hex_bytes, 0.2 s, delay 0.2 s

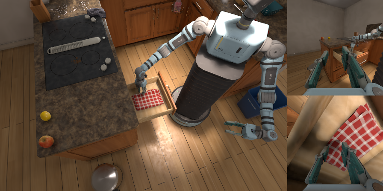R -18 1191 625, 5 98 -18, 84 -14 -52, 38. L 508 929 243, -97 0 22, 22 0 97, 39. Camera 1970, 0 90 44, 100 0 0

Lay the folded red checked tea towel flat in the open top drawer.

84184E8037C684D657AF5800800800800800800ABC
